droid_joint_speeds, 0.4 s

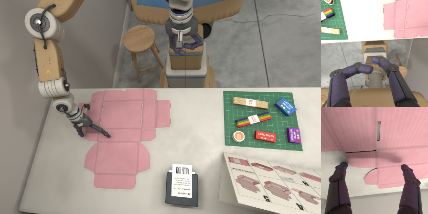R joints 79 40 -116 52 -34 10 23, 550 -425 823, 37 11 -92, -1 99 12, 126, tips 0 -75 146, 0 74 146. L joints 125 -9 -97 99 -72 32 -69, 284 -4 1089, 0 0 -100, 0 -100 0, 0, tips 0 0 146, 0 -11 108. Torso joints 553. Base. Camera 659 20 1573, -33 -16 -93, -8 99 -15

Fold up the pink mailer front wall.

[-0.01, -0.02, 0.01, 0.03, -0.01, -0.04, 0.02, 0.00, 0.000, 0.000, 0.000, 0.000, 0.000, 0.000, 0.00, 0.00, 0.00, 0.00, 0.00, 0.00, 0.00, 1.00, 0.000, 0.000, 0.000, 0.000, 0.000, 0.000, 0.000, 0.000, 0.000, 0.000]
